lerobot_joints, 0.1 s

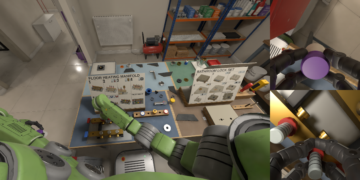R joints -48 6 43 48 140 119 51, 395 161 90, 0 1 -100, -74 67 1, 0, tips 19 -4 145, 18 5 146, -18 5 146, -18 -4 145. L joints 59 -17 82 43 127 138 -80, 300 558 200, 0 0 -100, 86 51 0, 21, tips 18 19 145, 18 -18 145, -18 -17 145, -18 18 145. Torso joints 848. Base. Head -6 54. Camera 105 -3 844, 58 -6 -81, -10 -99 0
{"right_j1.pos": -48.4, "right_j2.pos": 5.6, "right_j3.pos": 43.4, "right_j4.pos": 47.6, "right_j5.pos": 140.2, "right_j6.pos": 118.8, "right_j7.pos": 50.6, "right_grip.pos": 0, "right_thumb_x.pos": 18.8, "right_thumb_y.pos": -4.4, "right_thumb_z.pos": 145.3, "right_index_x.pos": 18.4, "right_index_y.pos": 4.6, "right_index_z.pos": 145.6, "right_middle_x.pos": -18.4, "right_middle_y.pos": 4.7, "right_middle_z.pos": 145.8, "right_ring_x.pos": -18.4, "right_ring_y.pos": -4.2, "right_ring_z.pos": 145.4, "left_j1.pos": 58.5, "left_j2.pos": -16.9, "left_j3.pos": 81.5, "left_j4.pos": 43.4, "left_j5.pos": 127.2, "left_j6.pos": 138.4, "left_j7.pos": -80.4, "left_grip.pos": 17, "left_thumb_x.pos": 18.4, "left_thumb_y.pos": 19.2, "left_thumb_z.pos": 145.5, "left_index_x.pos": 18.4, "left_index_y.pos": -18.3, "left_index_z.pos": 145.1, "left_middle_x.pos": -18.4, "left_middle_y.pos": -17.1, "left_middle_z.pos": 145.0, "left_ring_x.pos": -18.4, "left_ring_y.pos": 17.9, "left_ring_z.pos": 145.2, "t1.pos": 847.5, "forward.pos": 0.0, "left.pos": 0.0, "turn_left.pos": 0.0, "pan.pos": -5.7, "tilt.pos": 54.4}

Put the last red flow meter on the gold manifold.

{"right_j1.pos": -48.4, "right_j2.pos": 6.5, "right_j3.pos": 39.8, "right_j4.pos": 51.2, "right_j5.pos": 139.3, "right_j6.pos": 120.1, "right_j7.pos": 77.6, "right_grip.pos": 0, "right_thumb_x.pos": 17.9, "right_thumb_y.pos": 26.1, "right_thumb_z.pos": 123.6, "right_index_x.pos": 18.4, "right_index_y.pos": -39.1, "right_index_z.pos": 109.6, "right_middle_x.pos": -18.4, "right_middle_y.pos": -38.8, "right_middle_z.pos": 109.2, "right_ring_x.pos": -18.4, "right_ring_y.pos": 38.5, "right_ring_z.pos": 108.8, "left_j1.pos": 58.5, "left_j2.pos": -16.9, "left_j3.pos": 81.6, "left_j4.pos": 43.4, "left_j5.pos": 127.1, "left_j6.pos": 138.4, "left_j7.pos": -80.5, "left_grip.pos": 5, "left_thumb_x.pos": 16.9, "left_thumb_y.pos": 2.8, "left_thumb_z.pos": 138.6, "left_index_x.pos": 26.4, "left_index_y.pos": 6.7, "left_index_z.pos": 133.2, "left_middle_x.pos": -9.4, "left_middle_y.pos": 5.9, "left_middle_z.pos": 134.0, "left_ring_x.pos": -10.4, "left_ring_y.pos": -7.1, "left_ring_z.pos": 133.3, "t1.pos": 847.4, "forward.pos": 0.0, "left.pos": -0.1, "turn_left.pos": 0.0, "pan.pos": -5.7, "tilt.pos": 54.4}
